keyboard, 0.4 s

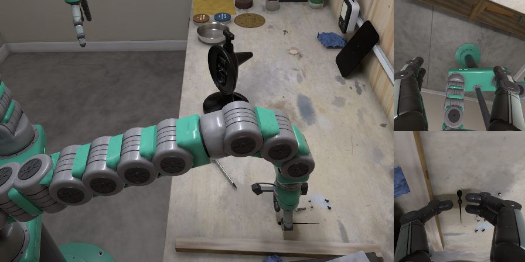R 192 810 515, 3 100 0, 2 0 100, 19, tips 0 -19 129, 12 18 130, -12 18 130. L -344 487 946, 0 100 0, 18 0 -98, 126, tips 0 75 145, 12 -74 147, -12 -74 147. Camera 845, -3 69 72, 100 4 0

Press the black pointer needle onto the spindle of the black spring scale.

R> d5 f28 w1 j1
